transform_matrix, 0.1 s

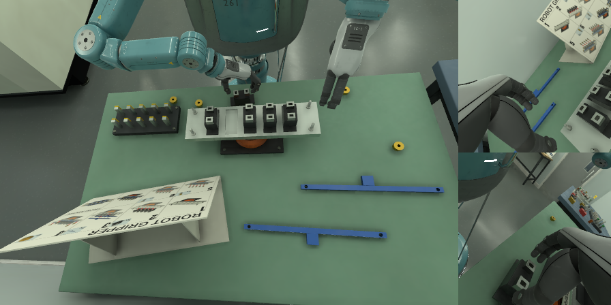R 350 -28 67, 0 0 -100, -9 100 0, 63, tips 15 8 125, 21 86 125, 4 86 125. L 492 180 243, 0 0 -100, -97 26 0, 63, tips 15 -8 125, 22 -86 125, 5 -85 125. Base. Camera 808 22 678, -36 -13 -92, -2 99 -13
right matrix: -0.996 -0.094 0.004 0.350 -0.094 0.996 0.005 -0.028 -0.005 0.004 -1.000 0.067; gripper: 0.063; thumb: 0.015 0.008 0.125; index: 0.021 0.086 0.125; middle: 0.004 0.086 0.125
left matrix: -0.261 -0.965 0.002 0.492 -0.965 0.261 -0.005 0.180 0.004 -0.003 -1.000 0.243; gripper: 0.063; thumb: 0.015 -0.008 0.125; index: 0.022 -0.086 0.125; middle: 0.005 -0.085 0.125
base: 0.000 0.000 0.000

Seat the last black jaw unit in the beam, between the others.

right matrix: -0.995 -0.098 0.003 0.350 -0.098 0.995 0.005 -0.027 -0.004 0.005 -1.000 0.044; gripper: 0.053; thumb: 0.015 0.013 0.125; index: 0.021 0.080 0.125; middle: 0.004 0.080 0.125
left middle: 0.005 -0.086 0.125
